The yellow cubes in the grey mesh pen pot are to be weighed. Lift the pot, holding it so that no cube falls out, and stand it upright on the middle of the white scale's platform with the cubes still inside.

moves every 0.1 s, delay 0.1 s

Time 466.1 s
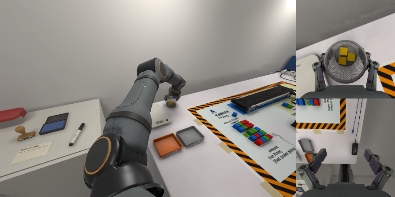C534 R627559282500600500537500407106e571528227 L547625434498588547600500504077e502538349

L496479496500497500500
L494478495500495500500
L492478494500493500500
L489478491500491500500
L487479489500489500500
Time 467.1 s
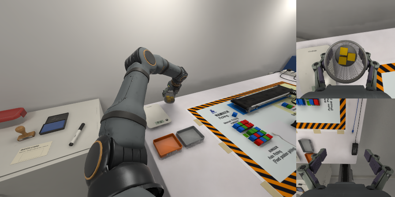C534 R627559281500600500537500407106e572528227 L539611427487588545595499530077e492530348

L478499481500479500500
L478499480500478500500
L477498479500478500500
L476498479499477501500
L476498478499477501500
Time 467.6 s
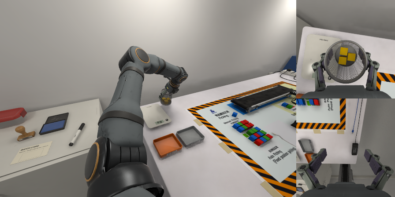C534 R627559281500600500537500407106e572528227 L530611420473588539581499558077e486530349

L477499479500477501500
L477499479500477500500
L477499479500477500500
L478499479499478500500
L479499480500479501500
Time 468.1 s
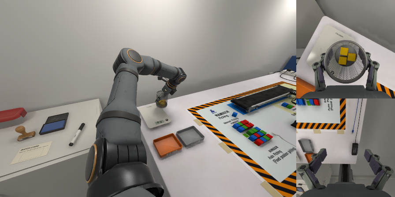C534 R627559281500600500537500407106e572528227 L521611412462588527557499582077e480532349

L480500481500481501500
L481503482500482500500
L483505484499483500500
L484507485499485500500
L486508487500487501500
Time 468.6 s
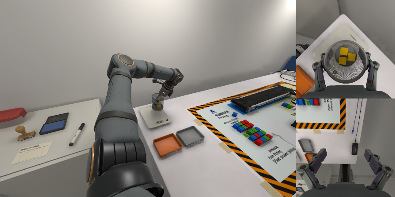C534 R627559281500600500537500407106e572528227 L513612405456588515532500595077e474537351

L488509489500490500500
L490508491500491500500
L492508493500494500500
L493507494500496500500
L496506496500498500500
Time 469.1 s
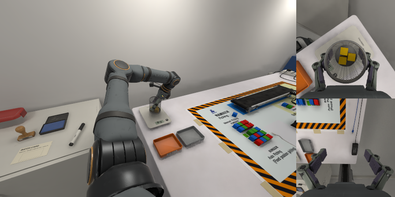C534 R627559281500600500537500407106e572528227 L509617401454588509519500598077e471542352

hold
L498501498
hold
hold
hold
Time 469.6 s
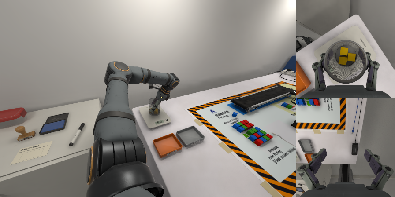C534 R627559281500600500537500407106e572528227 L508619401454588508517500598077e471543352

L499500498
L499502498
L500504497
L500505497
L499504498
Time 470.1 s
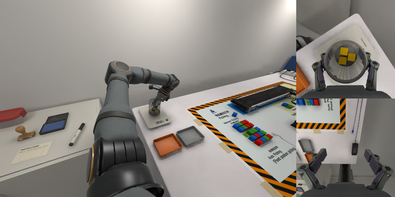C534 R627559281500600500537500407106e572528227 L509621401454588508517500598077e472542352

L499503498
L499502498
hold
hold
hold
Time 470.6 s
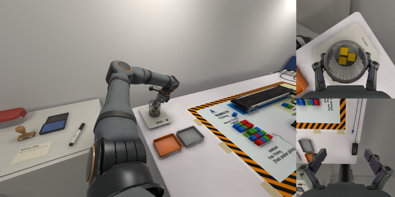C534 R627559281500600500537500407106e572528227 L509622401454588508517500598077e472542352

L498499498
L498500498
L498500498
L498500498
hold
hold
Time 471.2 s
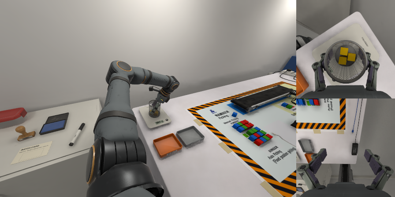C535 R627557280500600500538500407105e572526225 L508620398454588508517500599077e472540349

L498501499500500500528
hold
hold
hold
R498499497
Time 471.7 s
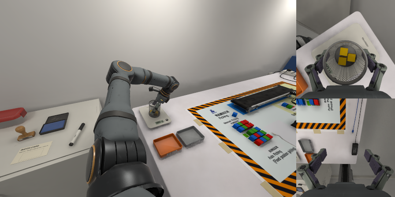C534 R627559282500600500537500407106e572528227 L508623401454588508517500598104e473542352

hold
L500497498
L501495498
L504489497
L507482497
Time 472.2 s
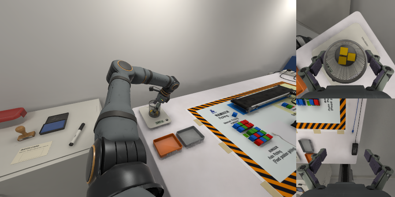C534 R627559282500600500537500407105e572528227 L509622400454588508517500598106e474541352

L510475497
L513470497
L516465496
L519460495
L520458494
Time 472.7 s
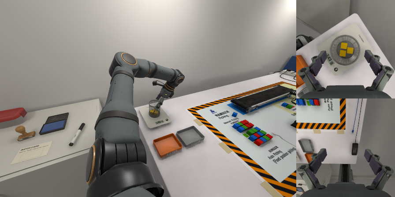C534 R627559282500600500537500407105e572529227 L516609400454588508518500598106e479532349

L521457494
L520458495
L519460496
L516465496
L514470496
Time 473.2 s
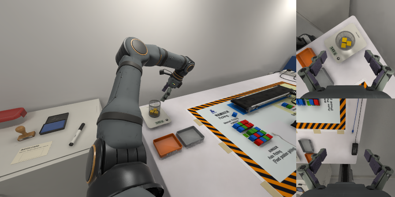C535 R627557280500600500538500407105e572527225 L524590396454588508517500599106e488519342

L510476496
L507483496
L504490497
L501495498
hold
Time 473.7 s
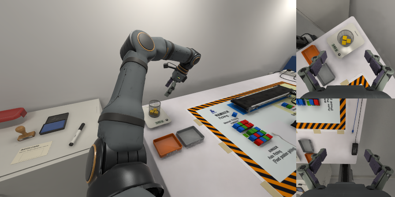C535 R627557280500600500538500407106e572527225 L527583395454588508517500599106e492516339

hold
hold
hold
hold
hold
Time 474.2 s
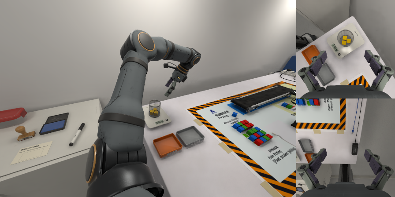C535 R627557280500600500538500407105e572527225 L527583395454588508517500599106e492516339

hold
hold
hold
hold
hold
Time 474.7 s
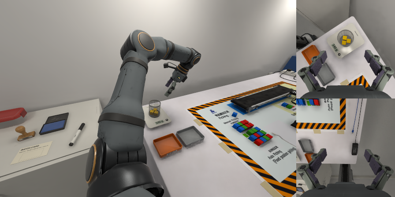C535 R627557280500600500538500407105e572527225 L527583395454588508517500599106e492516339

done
